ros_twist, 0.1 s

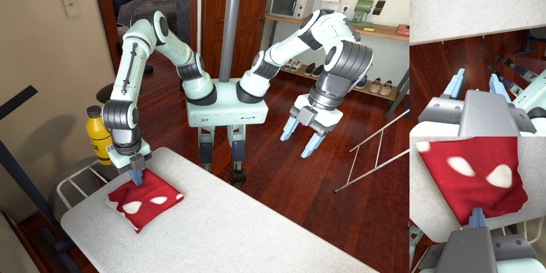R 455 -371 897, 0 0 -100, 59 -81 0, 0. L 500 63 1036, -2 -18 -98, -89 -44 10, 59. Camera 900 -243 1400, -77 12 -62, 13 99 3

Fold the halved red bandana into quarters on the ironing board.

right_twist: {linear: {x: -0.010, y: 0.006, z: -0.001}, angular: {x: 0.00, y: 0.00, z: 0.00}}
right_gripper: {position: 0.000}
left_twist: {linear: {x: 0.000, y: 0.000, z: 0.000}, angular: {x: 0.00, y: 0.00, z: 0.00}}
left_gripper: {position: 0.059}
